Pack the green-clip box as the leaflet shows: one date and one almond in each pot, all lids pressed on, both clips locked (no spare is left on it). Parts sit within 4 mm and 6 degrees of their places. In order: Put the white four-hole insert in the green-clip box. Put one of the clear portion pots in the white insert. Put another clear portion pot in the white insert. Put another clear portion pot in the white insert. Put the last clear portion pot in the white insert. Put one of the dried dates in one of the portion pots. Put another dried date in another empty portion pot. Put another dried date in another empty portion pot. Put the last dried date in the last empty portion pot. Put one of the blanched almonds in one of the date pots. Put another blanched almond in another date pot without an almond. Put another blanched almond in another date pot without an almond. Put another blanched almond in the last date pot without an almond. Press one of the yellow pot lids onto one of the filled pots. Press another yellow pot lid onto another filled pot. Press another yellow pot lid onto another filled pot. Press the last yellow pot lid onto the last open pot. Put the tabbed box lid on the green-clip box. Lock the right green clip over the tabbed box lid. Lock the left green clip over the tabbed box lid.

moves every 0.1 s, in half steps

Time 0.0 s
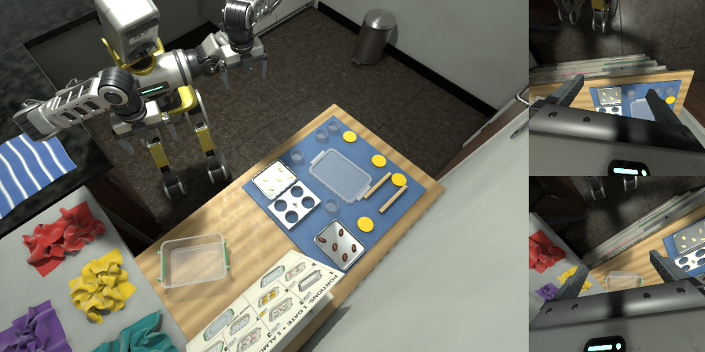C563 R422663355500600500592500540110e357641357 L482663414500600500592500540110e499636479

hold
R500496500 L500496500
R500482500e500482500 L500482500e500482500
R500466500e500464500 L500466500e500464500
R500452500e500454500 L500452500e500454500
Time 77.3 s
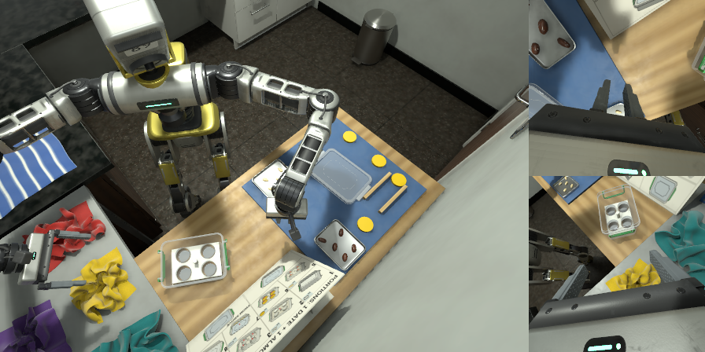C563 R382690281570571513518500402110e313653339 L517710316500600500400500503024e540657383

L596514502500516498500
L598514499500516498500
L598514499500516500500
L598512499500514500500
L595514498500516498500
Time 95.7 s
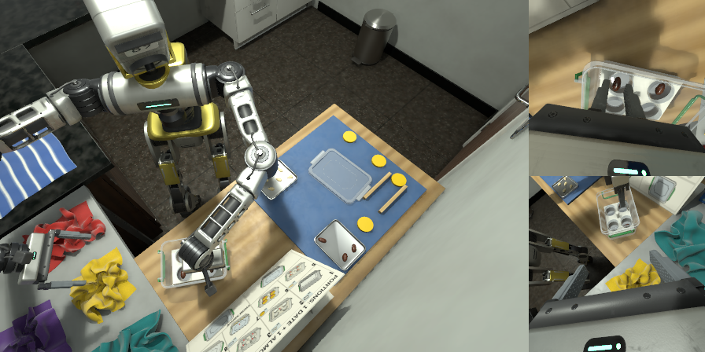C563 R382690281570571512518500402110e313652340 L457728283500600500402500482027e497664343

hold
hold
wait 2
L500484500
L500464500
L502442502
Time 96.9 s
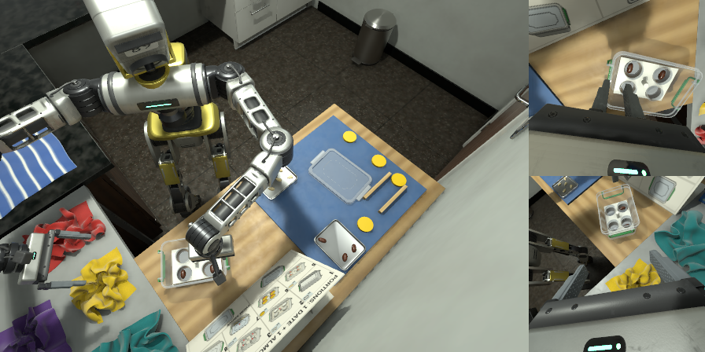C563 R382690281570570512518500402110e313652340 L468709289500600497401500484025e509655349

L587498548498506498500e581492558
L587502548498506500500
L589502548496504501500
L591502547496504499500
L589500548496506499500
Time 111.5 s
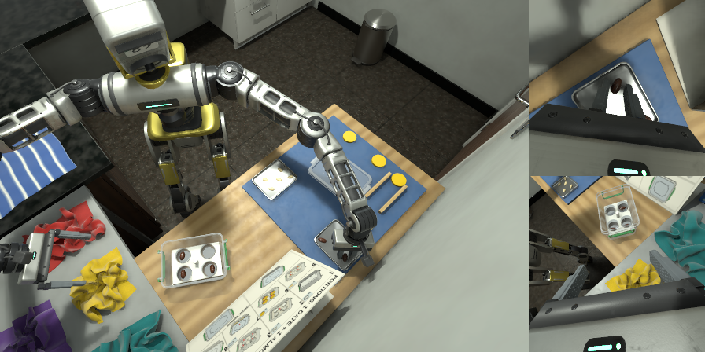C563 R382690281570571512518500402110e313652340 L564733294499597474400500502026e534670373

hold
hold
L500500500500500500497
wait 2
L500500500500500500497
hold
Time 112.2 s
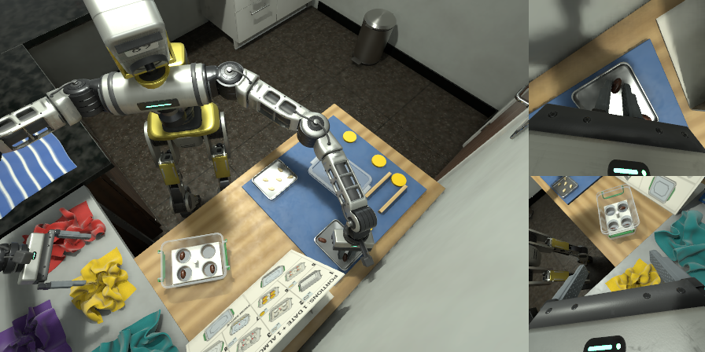C563 R382690281570571512518500402110e313652340 L564733294499597474400500502020e534670373

L500500500500500500497
hold
L500500500500500500497
hold
L500500500500500500497
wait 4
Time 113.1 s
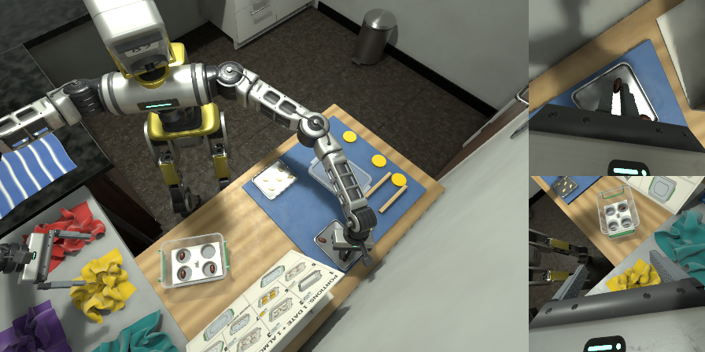C563 R382690281570571512518500402110e313652340 L564733294499597474400500502014e534670373

L500482500
L498464502
L491444508
L482434514e522462528
L458438523504498499500
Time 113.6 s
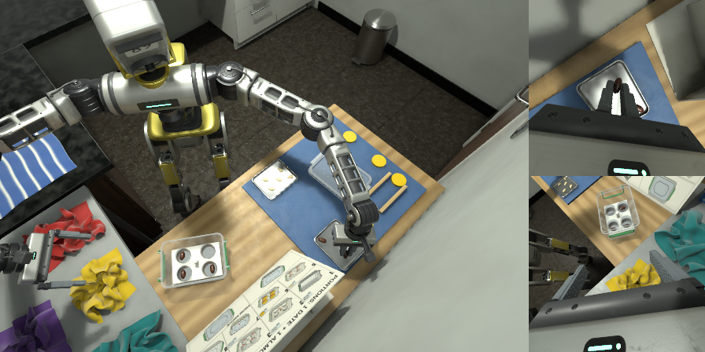C563 R382690281570571512518500402110e313652340 L562723295500597474400500502014e537664377

L431450532508496500500
L414466539511496502500
L408476540511496502500
L406482541510494500500
L404480539510494500500
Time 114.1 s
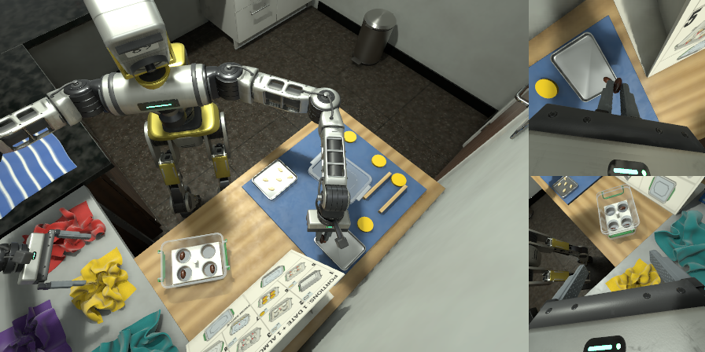C563 R382690281570570512518500402110e313652340 L540713305501598481400501498014e542659387

L406480539511494502500
L405480533511496502500
L402486521511496502500
L400490507509494502500
L399494493506494501500e478486451
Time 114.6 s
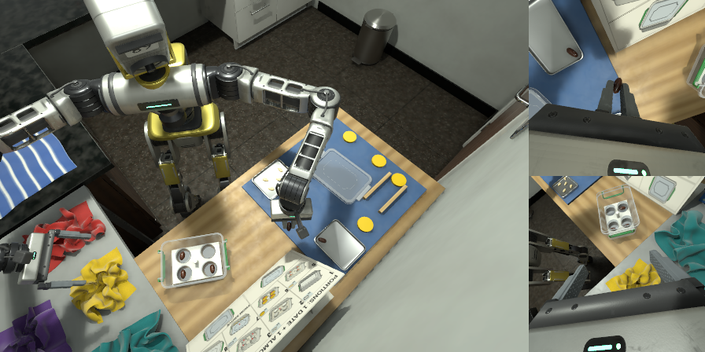C563 R382690281570571512518500402110e313652340 L515709312501599490400500493014e541658385

L399496483506496501500
L400498477506496501500
L401498472504494501500
L401498474504494501500
L402500476504496501500
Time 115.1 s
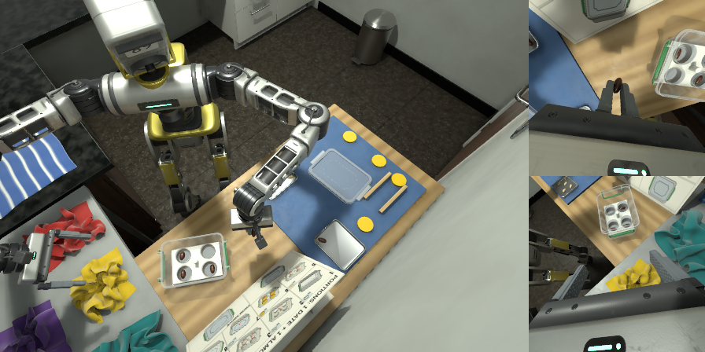C563 R382690281570571512518500402110e313652340 L488708306501600494401501488014e530655367

L401500474504496501500e441490436
L401498474504494501500
L403498474504494501500
L408506475504496501500
L422526478502496502500
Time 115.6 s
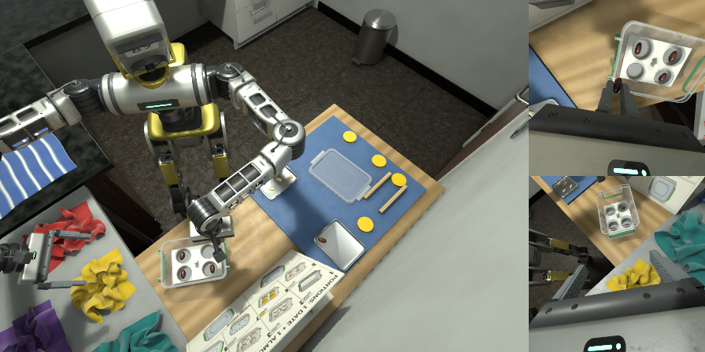C563 R382690281570571512518500402110e313652340 L463709300501600499401501484014e513654351

L442548483502496502500
L467560490
L487560496
L498552500
L500544500
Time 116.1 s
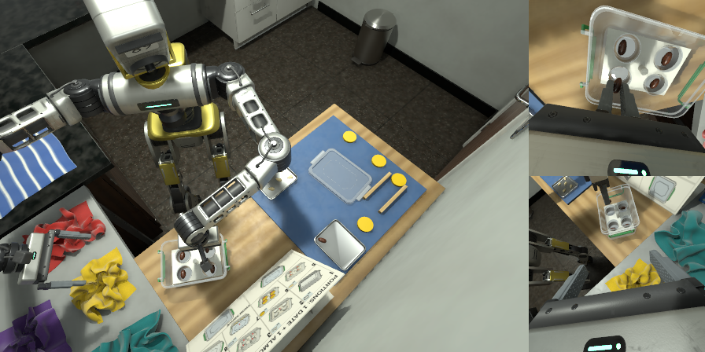C563 R382690281570571512518500402110e313652340 L454722297500600500402500482014e506661347

L500532500
L500524500
L502512500
hold
hold
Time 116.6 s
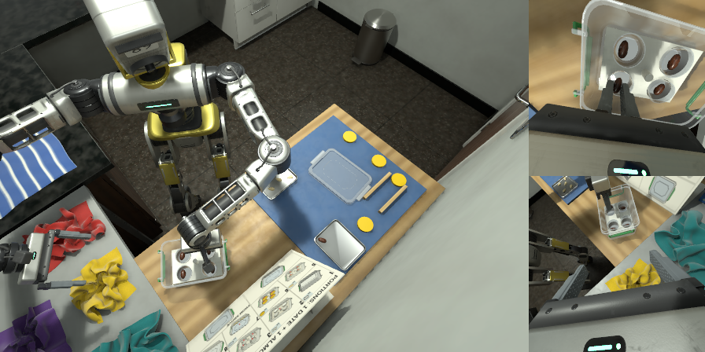C563 R382690281570571512518500402110e313652340 L454728297500600500402500482014e506664347

hold
L500500500500500500512
hold
hold
hold
hold
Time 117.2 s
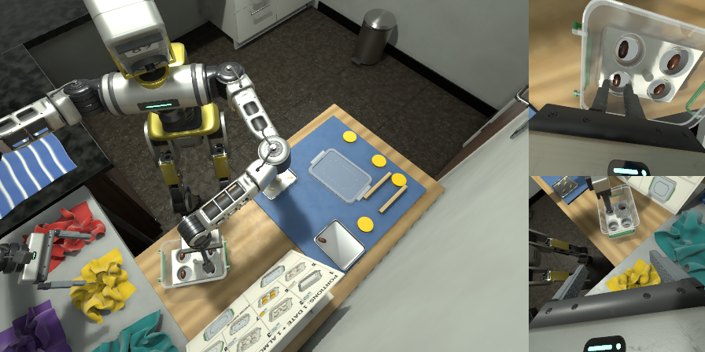C563 R382690281570571512518500402110e313652340 L454728297500600500402500482026e506664347

hold
L500482500
L500464500
L500442502
L505432507500500500496
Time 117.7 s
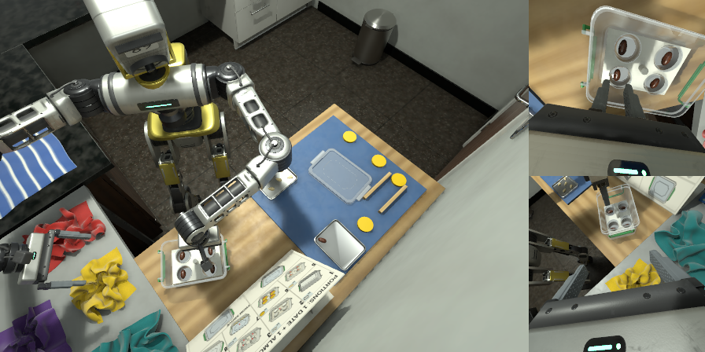C563 R382690281570571512518500402110e313652340 L455719298500600500402500482025e506660347

L518434517500492500500
L530448527500482500500
L535468532500474500500
L537486534500468500500
L540498539502464500500e543490532
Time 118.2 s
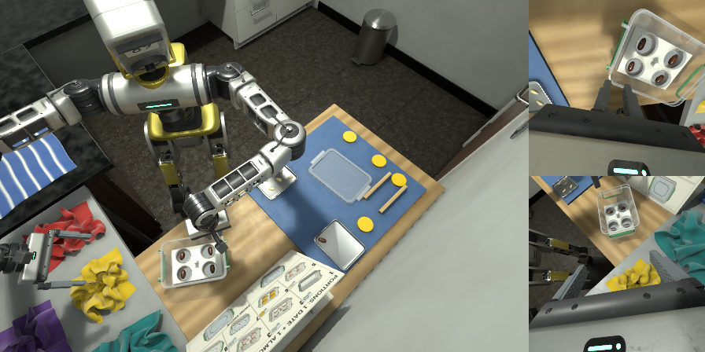C563 R382690281570570512518500402110e313652340 L463709305500600499408500462022e515655353

L545502542502464500500
L549502543500464500500
L549502543500464500500
L549502543502464500500
L548504546502464500500
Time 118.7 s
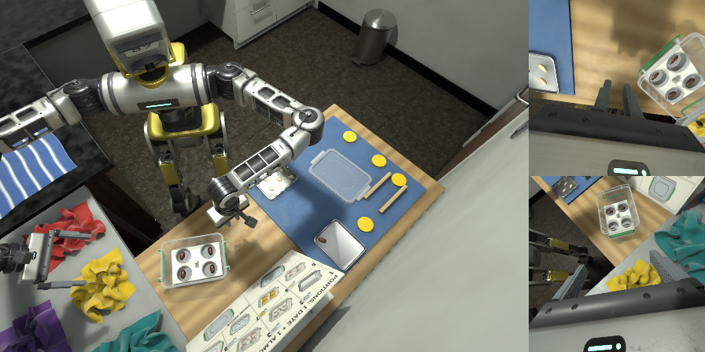C563 R382690281570570512518500402110e313652340 L476710317500600500425500433022e528654364

L548506546500464500500
L548508548500464500500
L551510551502464500500
L552512555502464500500
L550514557500462500500
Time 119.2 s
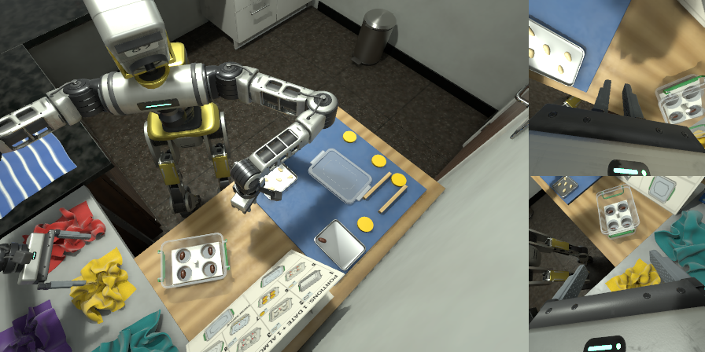C563 R382690281570570512518500402110e313652340 L489712331500600500452500412022e538656380

L548516560500462500500
L546518560502464500500
L546518556502466500500
L538516550500466500500
L530516541500468500500
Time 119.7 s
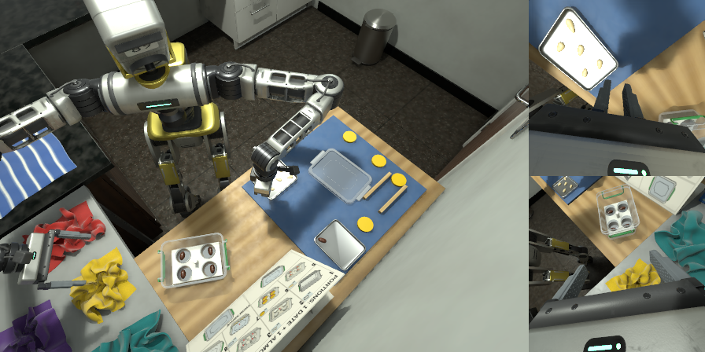C563 R382690281570570512518500402110e313652340 L500717345500600499483499401022e545659400

L526522538502478500500
L521530537502486500500
L514536532
L507536523
L503532516
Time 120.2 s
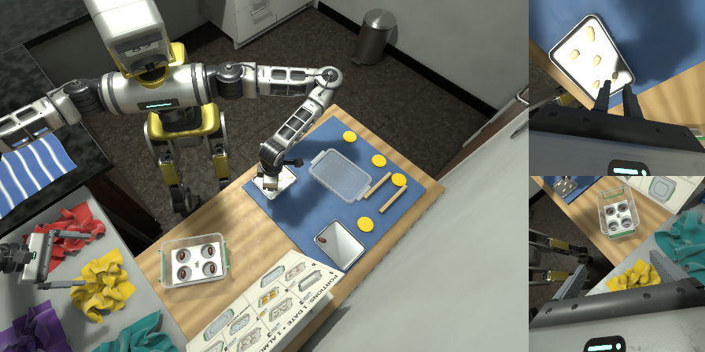C563 R382690281570570512518500402110e313652340 L504725353500600500492500400022e546662411

L500524510
L499514504
hold
L500500500
hold
L500500500
L500510500
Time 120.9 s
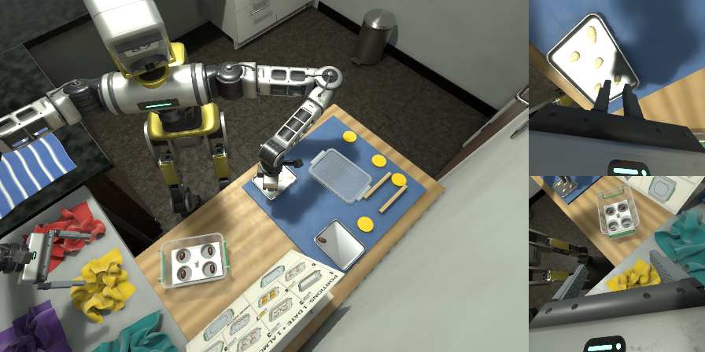C563 R382690281570571512518500402110e313652340 L504728354500600500492500400022e546662411

L502520500
L502524500
L502524500
L502520498
L502512498
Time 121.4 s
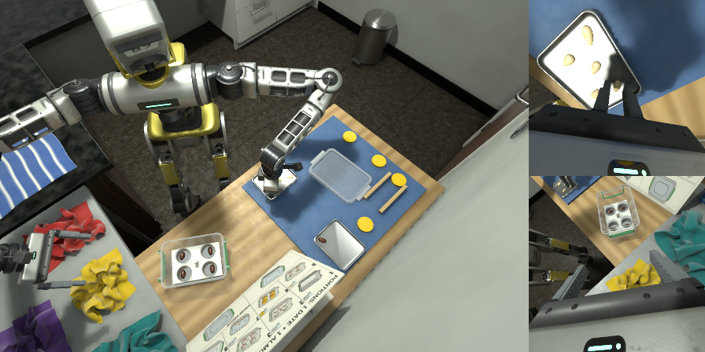C563 R382690281570571512518500402110e313652340 L505733354500600500492500400022e546663410

L500506500
hold
hold
hold
L500500500500500500497
hold
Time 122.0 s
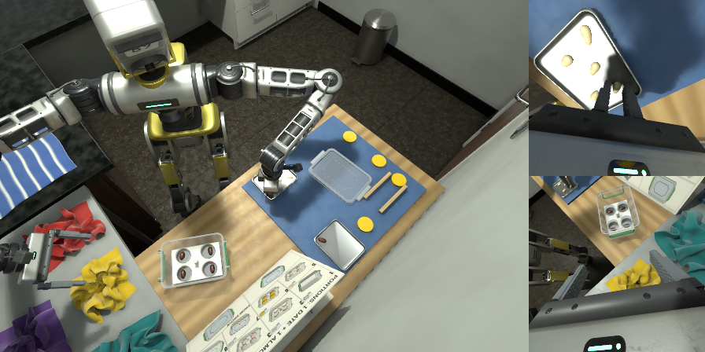C563 R382690281570571512518500402110e313652340 L505734354500600500492500400019e546663410

L500500500500500500497
hold
L500500500500500500497
hold
L500500500500500500497
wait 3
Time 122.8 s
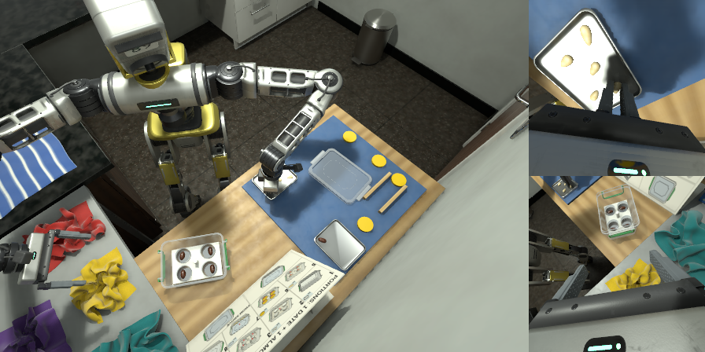C563 R382690281570571512518500402110e313652340 L505734354500600500492500400013e546663410

L501484496
L504464489
L502448481
L497440472500502500500
L485444464500512500500
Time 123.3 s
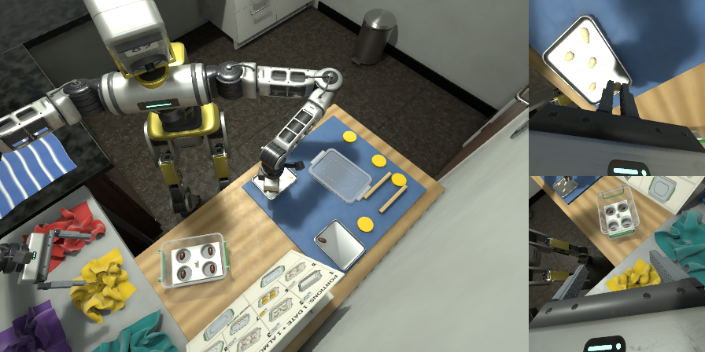C563 R382690281570571512518500402110e313652340 L505724350500600500491500400013e546662408

Re500500502 L474456458500522500500e494482446
L462468452500530500500
L457472447500534500500
L450476444500536500500
L448478441500536500500
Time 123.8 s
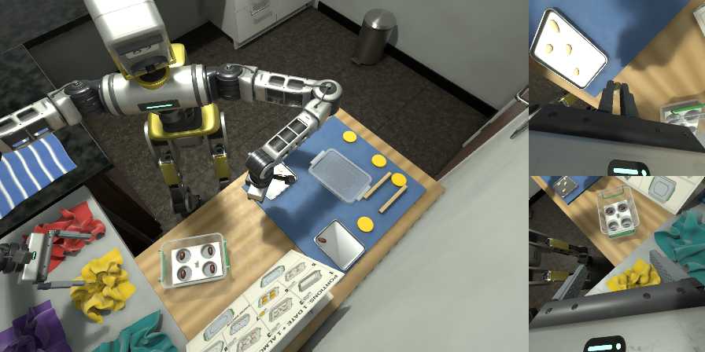C563 R382690281570571512518500402110e313652340 L495715337500600500465500406013e543657391

L448478441500536500500
L447476439500536500500
L445478437498536500500
L438484435498536500500
L434490433500536500500
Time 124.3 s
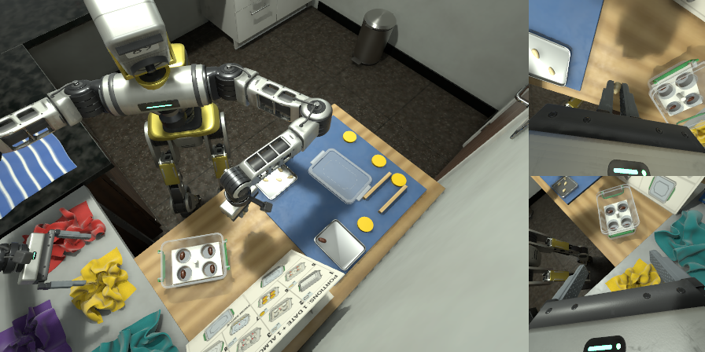C563 R382690281570571512518500402110e313652340 L480709321500600500436500423013e532654370

L431494430500536500500
L429498428498536500500e431492430
Re500504498 L429498428498534500500
L427498429498534500500
L427498427498534500500
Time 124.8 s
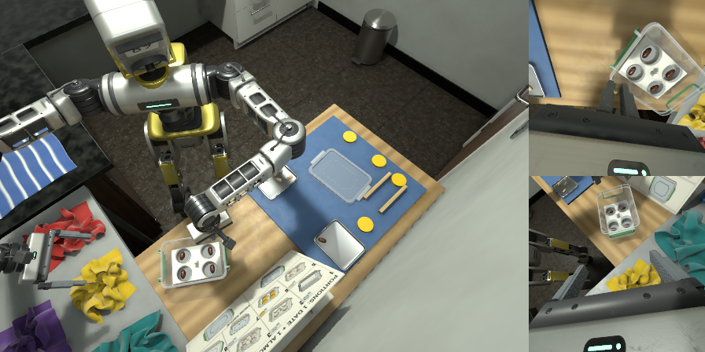C563 R382690281570571512518500402110e313652340 L461708302501600501415501448013e513653351

L429498426498534500500
L431500430500534500500
L437502437498534500500
L444506444498534500500
L456526454498524500500
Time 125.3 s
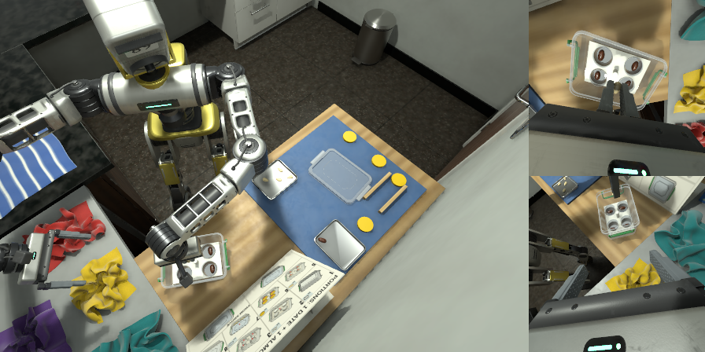C563 R382690281570571512518500402110e313652340 L443708284500600501403501477013e488655341

L469548465498512500500
L484560479
L494562491
L500554498
L502546500
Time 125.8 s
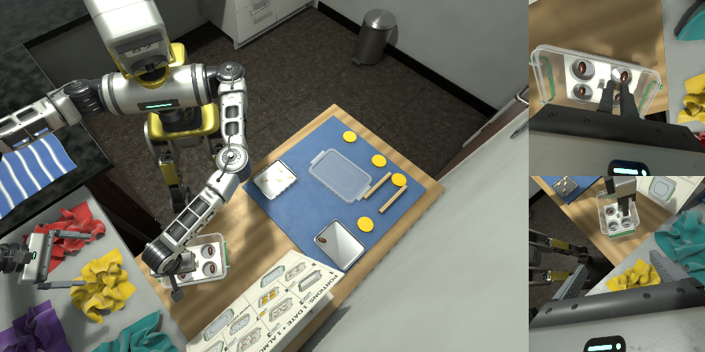C563 R382690281570571512518500402110e313652340 L439723280500600500402500482013e479663339

L502534500
L500522498
L498512500
L500504500
hold
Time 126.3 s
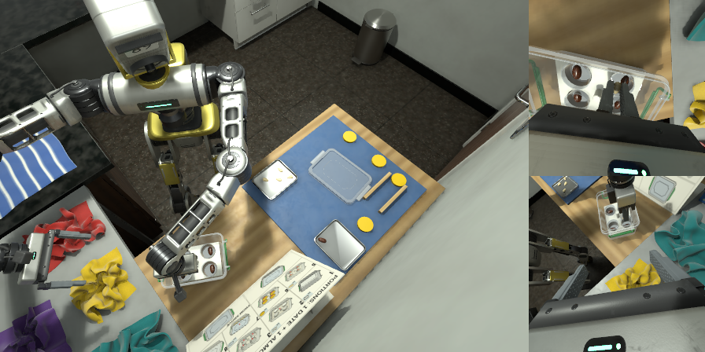C563 R382690281570571512518500402110e313652340 L439728280500600500402500482013e479665339

hold
L500498500500500500510
hold
hold
hold
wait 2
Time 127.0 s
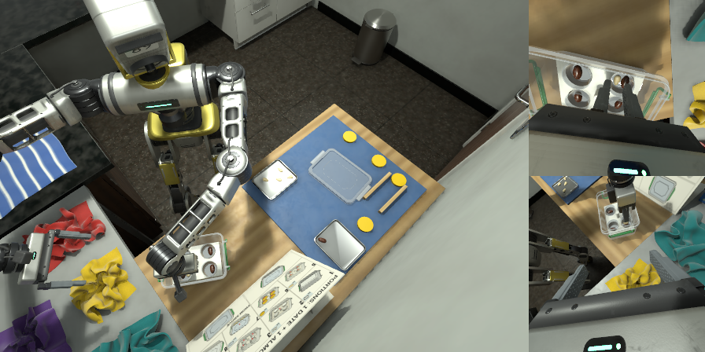C563 R382690281570571512518500402110e313652340 L439728280500600500402500482023e479665339

L500484500
L500464500
L502440502
L505430507
L521432522500494500500
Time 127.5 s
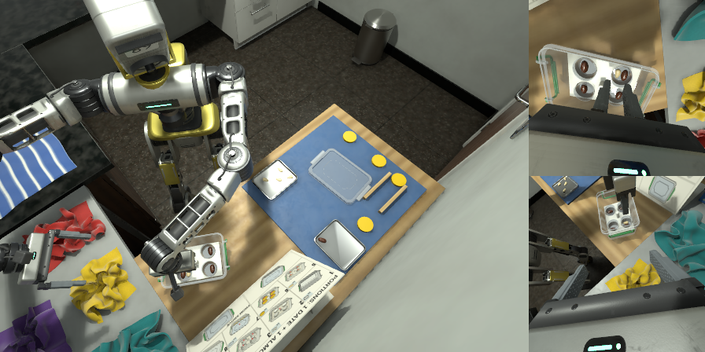C563 R382690281570570512518500402110e313652340 L439717280500600500402500482023e481660339

L540446539500486500500
L557468554500478500500
L568490566502474500500
L573502571502472500500
L573504573502472502500
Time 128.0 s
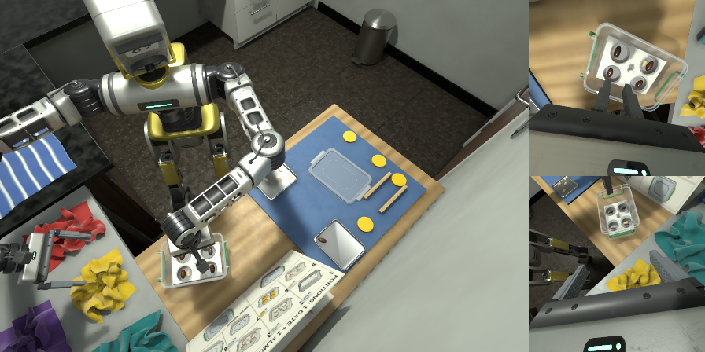C563 R382690281570570512518500402110e313652340 L454709294501600499407500464023e504654346

L573504573502472502500
L573504573502472500500e583494559
L573504573502472500500
L573504573502472500500
L574506575502470500500
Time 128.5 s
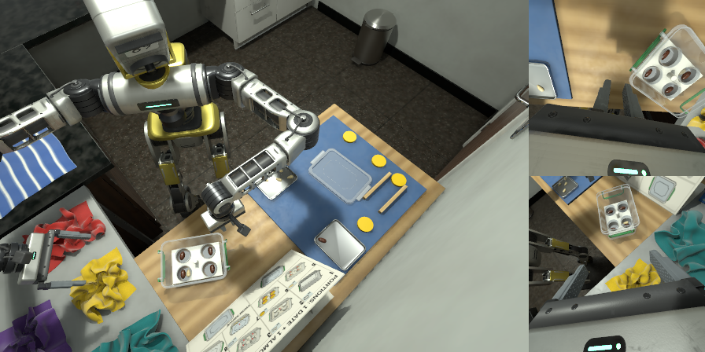C563 R382690281570570512518500402110e313652340 L473710314500600499419500442023e526654363

L572508576502470500500
L570512576502472500500
L568516576502472500500
L566516579502472500500
L564516579502472500500
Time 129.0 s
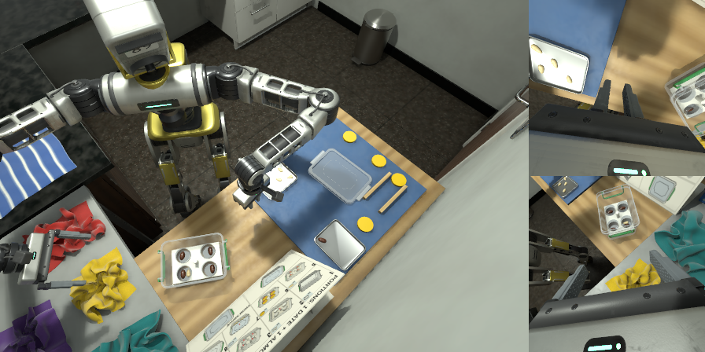C563 R382690281570570512518500402110e313652340 L492713334500600500437500422023e541657386

L563516581500470500500
L562516580500470500500
L555516575502472500500
L550518566502474500500
L539524555502480500500
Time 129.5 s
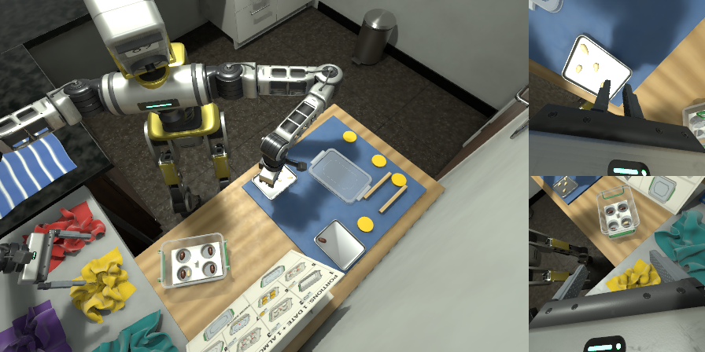C563 R382690281570570512518500402110e313652340 L507717354500600500459500409023e546661414

L530532547500488500500
L519536535500494500500
L509536525
L503532516
L498524513
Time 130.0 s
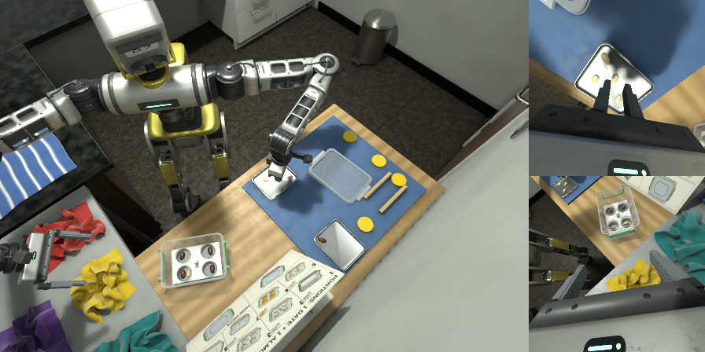C563 R382690281570571512518500402110e313652340 L511726363500600500465500406023e545663426

L499512506
hold
hold
hold
L500510500
L502522500
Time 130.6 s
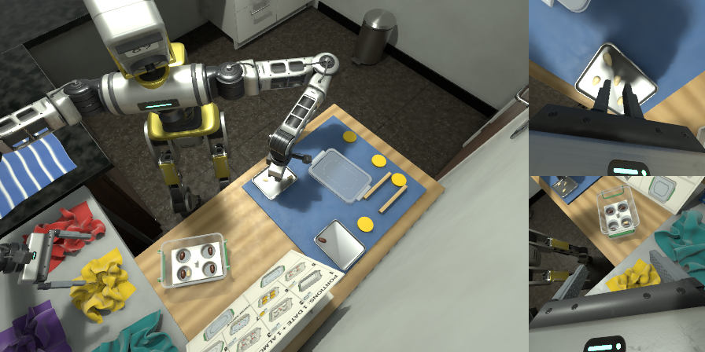C563 R382690281570571512518500402110e313652340 L511728364500600500465500406023e545663426

L502526498
L502524498
L500518498
L500512500
L500506500
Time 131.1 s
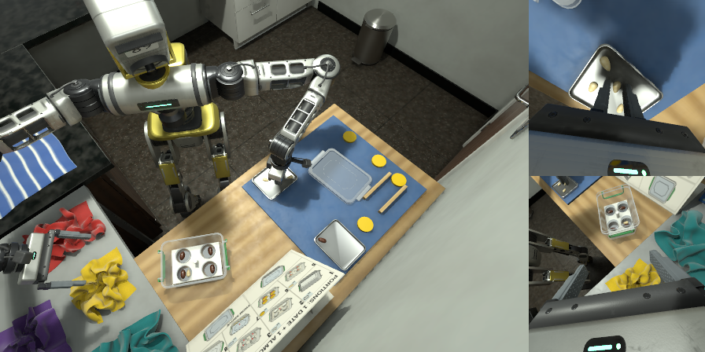C563 R382690281570571512518500402110e313652340 L512734363500600500465500406023e545663425

hold
hold
L500500500500500500497
hold
L500500500500500500497
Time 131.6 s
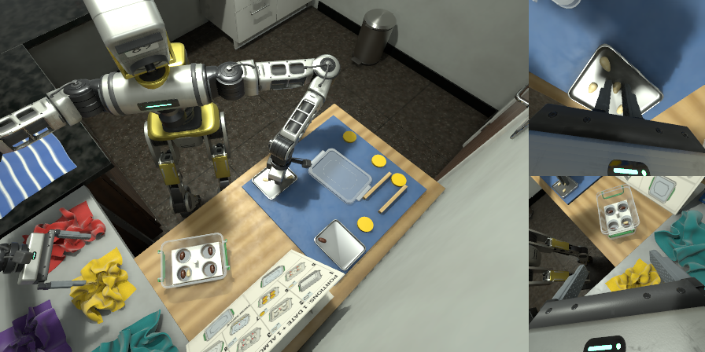C563 R382690281570571512518500402110e313652340 L512734363500600500465500406020e545663425

hold
L500500500500500500497
hold
L500500500500500500497
hold
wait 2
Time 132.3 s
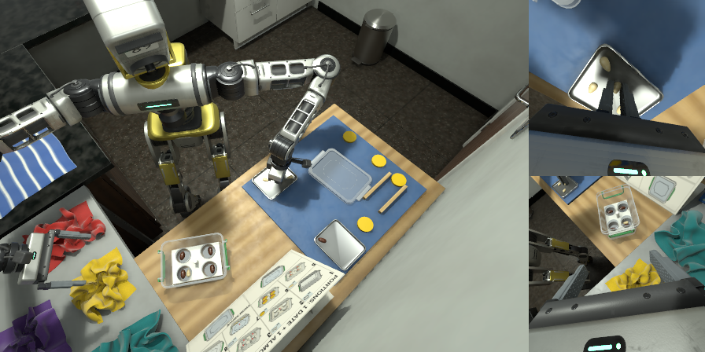C563 R382690281570571512518500402110e313652340 L512734363500600500465500406013e545663425

L503484495
L504466489
L500448482
L494440471500502500500
L479444455500512500500
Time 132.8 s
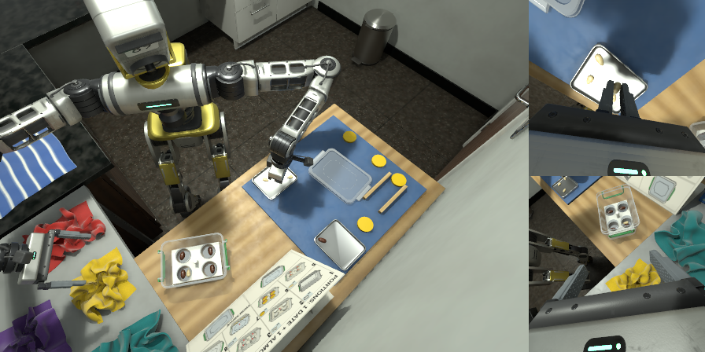C563 R382690281570571512518500402110e313652340 L511723358500600500464500407013e546662423

L462454442500520500500
Re500502500 L448466433502526500500e498482398
L441474426500526500500
L438476424500528500500
L437478427500528500500
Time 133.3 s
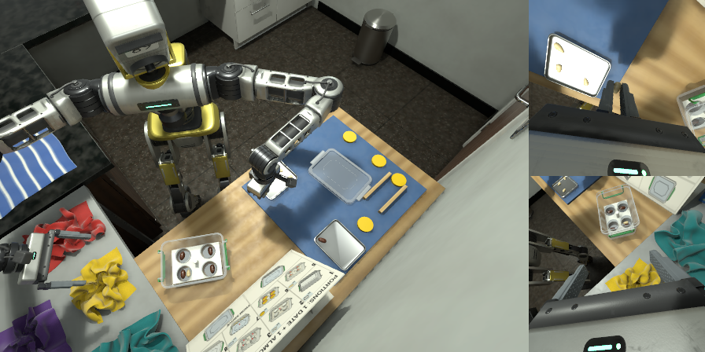C563 R382690281570571512517500402110e313652340 L497714340500600501442501418013e544658397

L436478425500526500500
L436478425498526500500
L438480424498528500500e454480413
L440482422498530500500
L440488420500532500500
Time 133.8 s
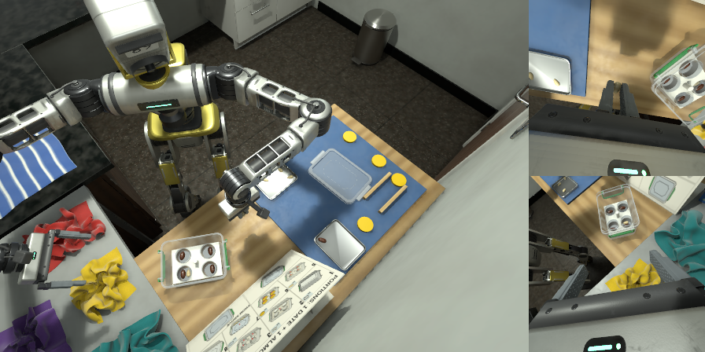C563 R382690281570571512518500402110e313652340 L480709319500600500423501436013e533654372

L439494418500532500500
L441498416498532500500
L441500416498534500500
L443498417498534500500
L443498419498534500500
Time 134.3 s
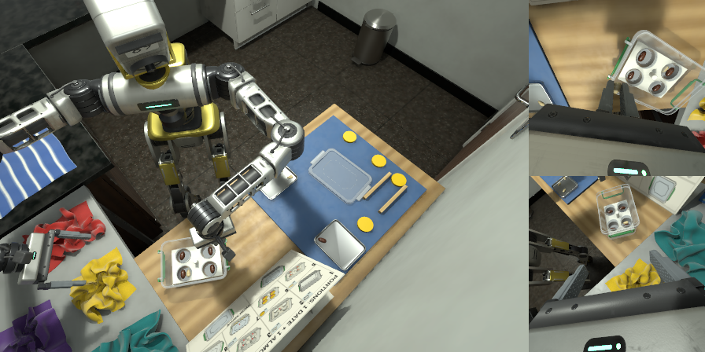C563 R382690281570571512518500402110e313652340 L464708297500600501407501462013e514653352

L447502425498534500500
L452510432498532500500
L465528446498522500500
L476548462500512500500
L488562480
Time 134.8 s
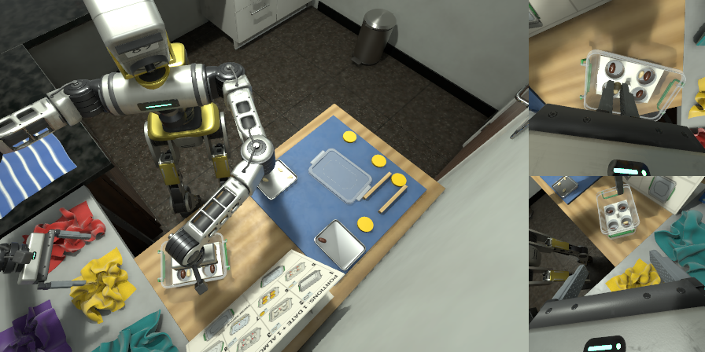C563 R382690281570571512518500402110e313652340 L454715283500600501402500482013e495657342

L496562491498502500500
L502554498
L502544500
L500532500
L500522500
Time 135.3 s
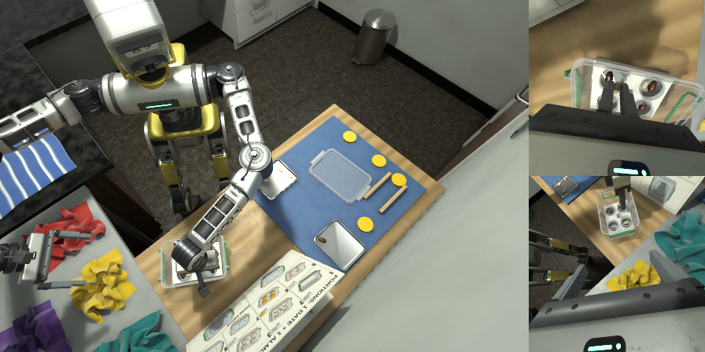C563 R382690281570571512518500402110e313652340 L454727282500600500402500483013e494664342

hold
L500504500
hold
hold
L500500500500500500509
hold
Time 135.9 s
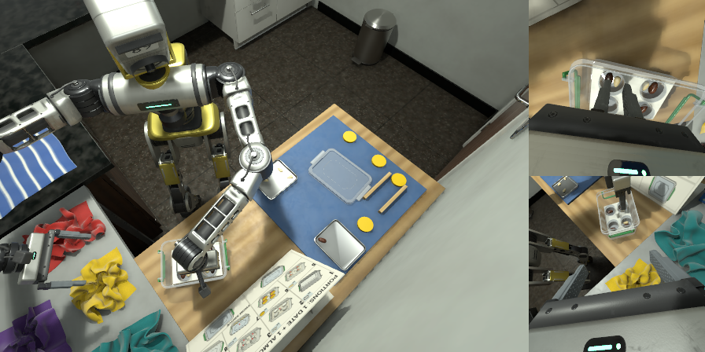C563 R382690281570571512518500402110e313652340 L454728282500600500402500483022e494665342

hold
hold
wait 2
L500484500
L498464500
L500444502
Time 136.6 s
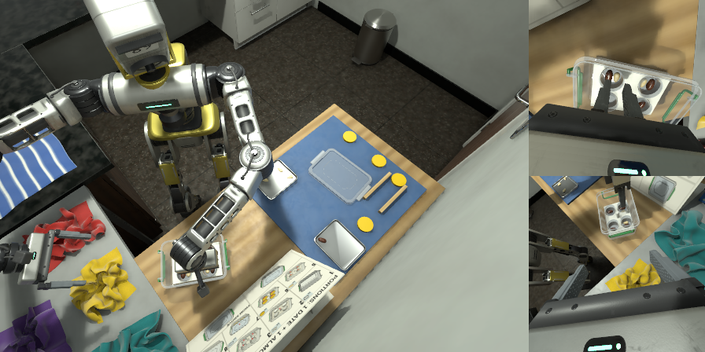C563 R382690281570571512518500402110e313652340 L453723282500600500402500483022e494663342

L505434507
L516434521500494500500
L528442537500488500500
L539464554500478500500
L547486564502470500500
